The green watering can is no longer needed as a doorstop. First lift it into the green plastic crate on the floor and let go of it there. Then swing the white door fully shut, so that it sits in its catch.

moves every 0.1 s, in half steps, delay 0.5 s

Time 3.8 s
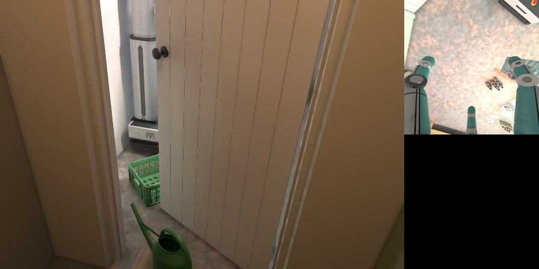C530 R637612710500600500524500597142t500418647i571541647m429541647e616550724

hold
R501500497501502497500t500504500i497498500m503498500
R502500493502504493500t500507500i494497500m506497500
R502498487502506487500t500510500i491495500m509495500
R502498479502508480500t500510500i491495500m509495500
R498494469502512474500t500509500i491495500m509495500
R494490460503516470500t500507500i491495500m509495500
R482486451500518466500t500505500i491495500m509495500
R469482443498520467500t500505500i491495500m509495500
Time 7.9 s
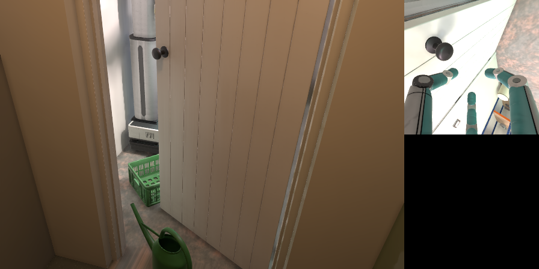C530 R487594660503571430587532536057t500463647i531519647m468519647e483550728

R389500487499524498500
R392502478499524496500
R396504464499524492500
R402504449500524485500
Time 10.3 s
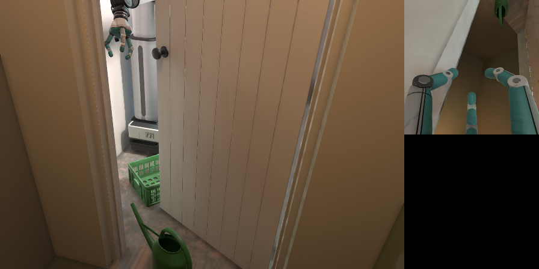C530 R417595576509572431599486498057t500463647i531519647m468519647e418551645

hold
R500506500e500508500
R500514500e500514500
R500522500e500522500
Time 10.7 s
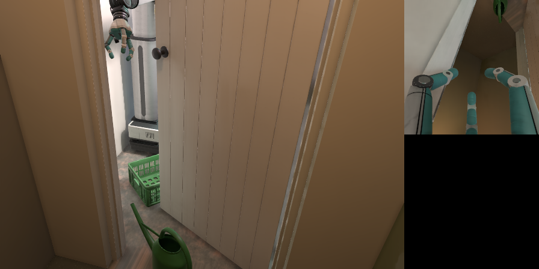C530 R419594572511572431599485500057t500463647i531518647m468519647e419550639

R500526500e500526500
R500532500e500534500
R500540500e500538500
R500546500e499544498
R500552500e501544496
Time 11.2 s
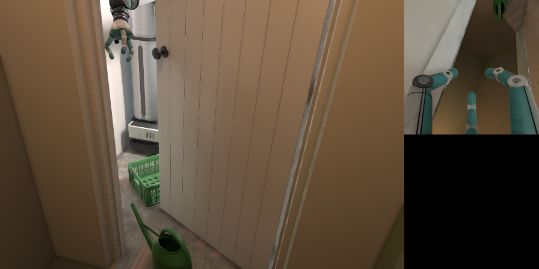C530 R419596572511571431599485500057t500463647i531518647m468519647e419552639

R500556500e500544494
R500556500e500544494
R500554500e501544497
R500552500e501544497
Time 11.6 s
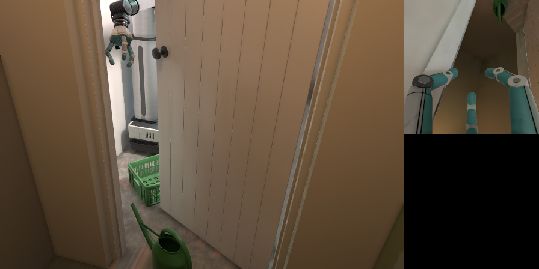C530 R419602572511571431599485500057t500463647i531518647m468519647e419559639

R500550500e500544500
R500552500e499544498
R501552502e499544498
R500552500e502544499
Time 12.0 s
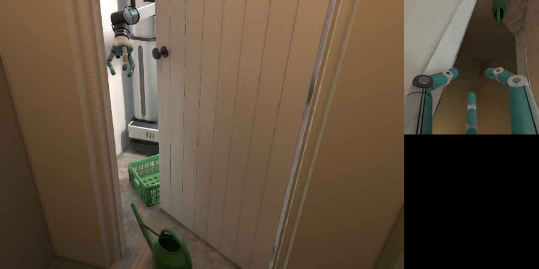C530 R419613572511573432599486500057t500463647i531518647m468519647e419569638

R500552500e501544497
R500552500e501544497
R500552500e499544498
R500550500e500544500
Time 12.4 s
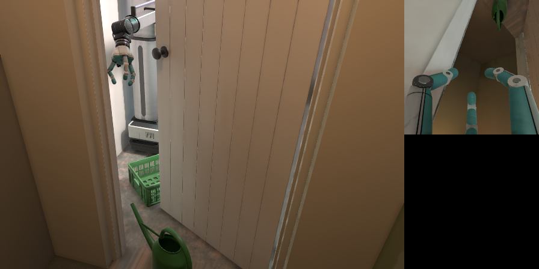C530 R419623572511573432599485500057t500463647i531518647m468519647e419579638

R500550500e500544500
R500552500e500544500
R500554500e501544497
R500554500e501544497
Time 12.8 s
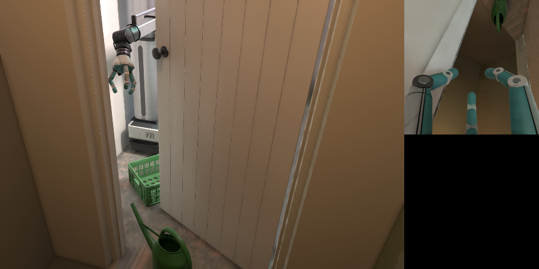C530 R419633572511573432599486500057t500463647i531518647m468519647e419589638

R501550502e500544500
R501550502e500544500
R500550500e500544500
R499552498e499544498
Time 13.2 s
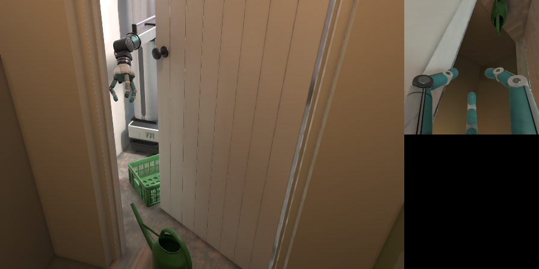C530 R419643572511573432599485500057t500463647i531519647m468519647e419599638

R500552500e499544498
R500554500e499544498
R500552500e500544500
R500552500e500544500
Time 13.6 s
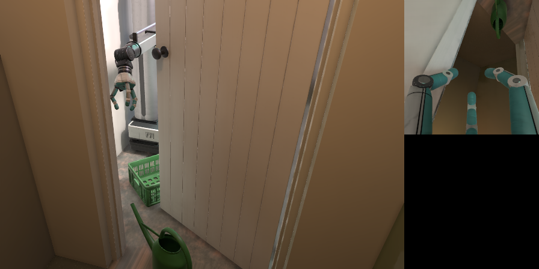C530 R419653572511573432599485500057t500463647i531518647m468519647e419609638

R501552502e500544500
R500552500e500544500
R500550500e500544500
R500550500e500544500
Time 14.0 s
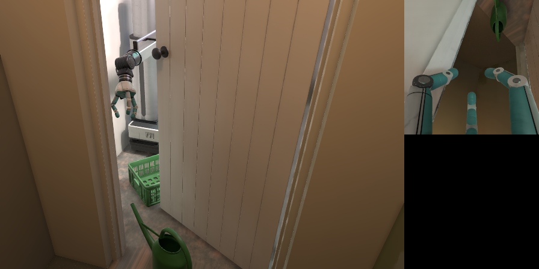C530 R419663572511573432599485500057t500463647i531518647m468519647e419619638

R500552500e499544498
R500552500e499544498
R500550500e500544500
R500546500e501544502
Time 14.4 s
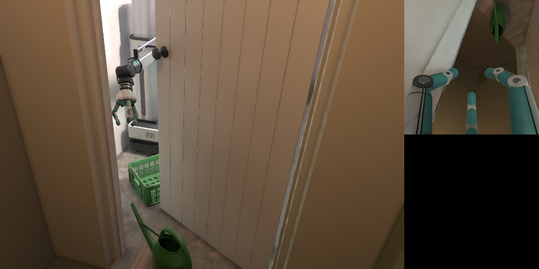C530 R419672572511573432599485500057t500463647i531518647m468519647e419629638

R500542500e499544504
R500534500e499538504
R500524500e501526502
R500514500e500514500
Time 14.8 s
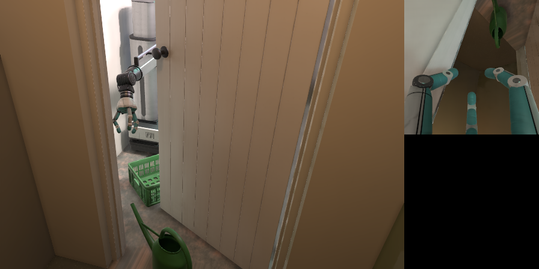C530 R419682572511573432599485500057t500463647i531518647m468519647e419639638

R501508502e500508500
hold
R500500500
hold
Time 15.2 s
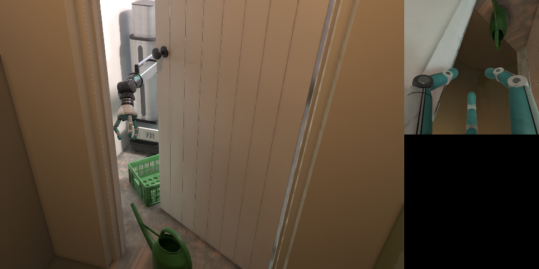C530 R419691572511571431599485500057t500463647i531518647m468519647e419648639

hold
hold
R500502500
R500508500e500510500
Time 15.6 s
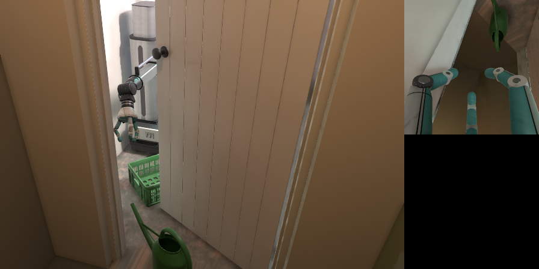C530 R419694572511571431599485500057t500463647i531518647m468519647e419650639

R500518500e500518500
R500526500e500526500
R500532500e500532500
R500538500e500538500
R500544500e500542500
R500550500e501544497
R500556500e500544494
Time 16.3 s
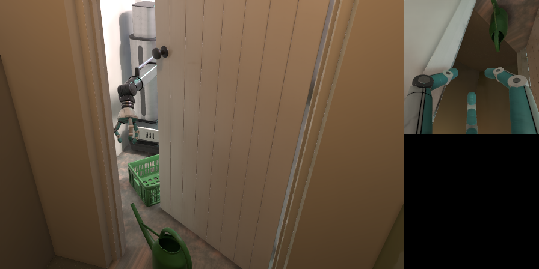C530 R419696572511571431599485500057t500463647i531518647m468519647e419652639

R500558500e500544494
R500552500e499544498
R500552500e500544500
R501550502e500544500
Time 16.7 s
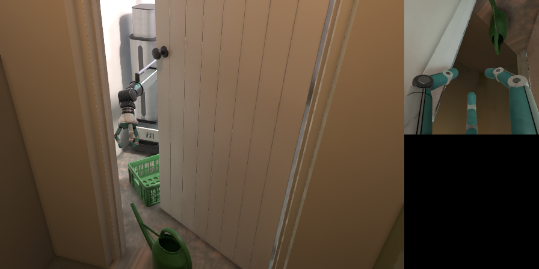C530 R419704572511571431599485500057t500463647i531518647m468519647e419660639

R500552500e499544498
R500552500e499544498
R500552500e499544498
R500552500e500544500
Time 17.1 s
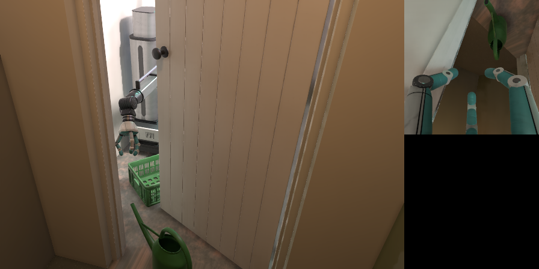C530 R419715572511573432599485500057t500463647i531518647m468519647e419670638

R500552500e499544498
R500552500e499544498
R500554500e499544498
R500550500e500544500
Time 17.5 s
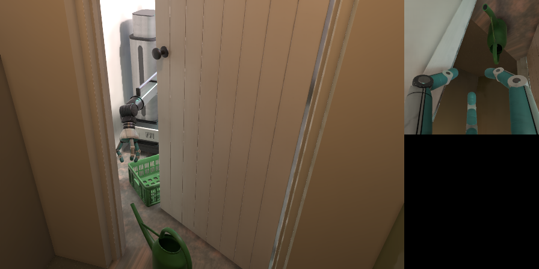C530 R419725572511573432599485500057t500463647i531518647m468519647e419680638

R500550500e500544500
R500550500e500544500
R500552500e499544498
R500550500e500544500
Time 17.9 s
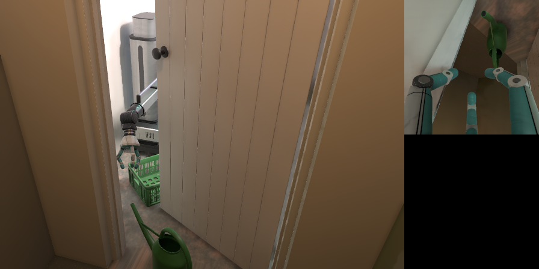C530 R419735572511573432599485500057t500463647i531518647m468519647e419690638

R500554500e499544498
R500552500e499544498
R500552500e500544500
R500552500e500544500
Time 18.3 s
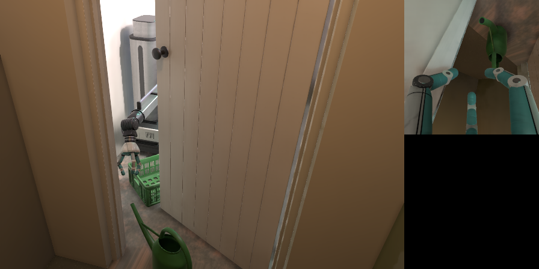C530 R419744572511573432599485500057t500463647i531518647m468519647e419700638

R500552500e500544500
R500550500e500544500
R501552502e500544500
R501552502e500544500
